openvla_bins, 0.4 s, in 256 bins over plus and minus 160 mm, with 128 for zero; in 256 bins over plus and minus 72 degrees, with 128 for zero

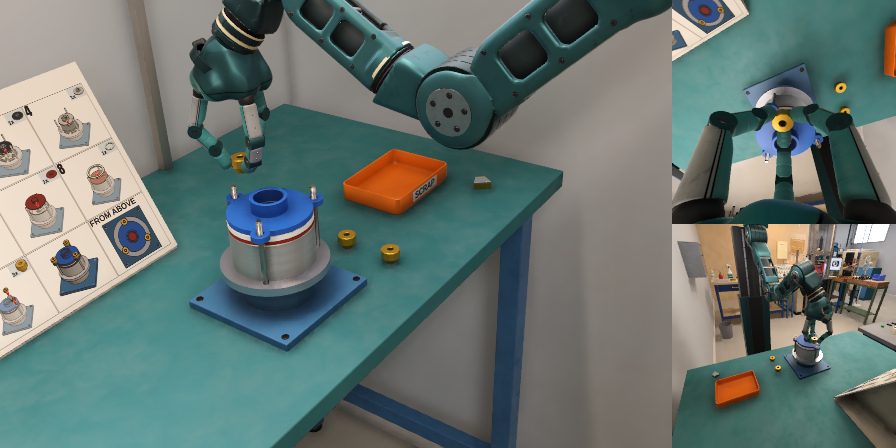R -121 -86 1054, 6 86 51, 100 -5 -3, 20, tips 0 -20 152, 15 9 151, -16 9 151. Base. Camera 1494, -6 -86 -51

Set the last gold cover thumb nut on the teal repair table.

159 149 188 128 136 133 9 128 128 128 128 128 128 128 128 128 128 128 128
